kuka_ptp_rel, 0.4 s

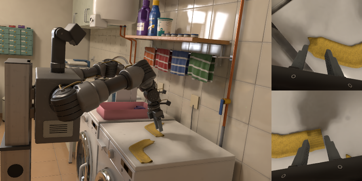R joints 111 -16 -122 67 -60 14 -5, 624 65 900, 33 0 -94, 2 -100 0, 36. L joints 104 30 -116 57 -53 28 -102, 730 299 911, 28 -33 -90, -76 -65 0, 40. Torso joints 637. Base. Camera -50 -1242 1375, 36 92 -18, 93 -35 8

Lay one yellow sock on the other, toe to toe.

R: PTP_REL {A1 -2.18, A2 -1.83, A3 0.95, A4 -5.58, A5 -1.83, A6 0.15, A7 -3.36}
L: PTP_REL {A1 -1.69, A2 -3.00, A3 -1.33, A4 -3.95, A5 1.58, A6 3.15, A7 -3.10}
L: GRIP(36.4)
